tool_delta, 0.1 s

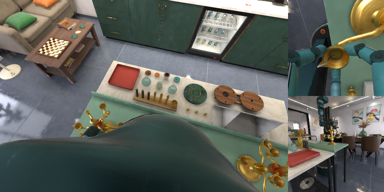R -287 796 60, 0 100 2, 82 -1 58, 39, tips 0 -28 152, 24 14 152, -25 14 152. Base. Camera 1719, 0 89 46, 100 0 0

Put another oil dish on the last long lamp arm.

R499501504500500500485t500511496i483494493m516490493 B500500500
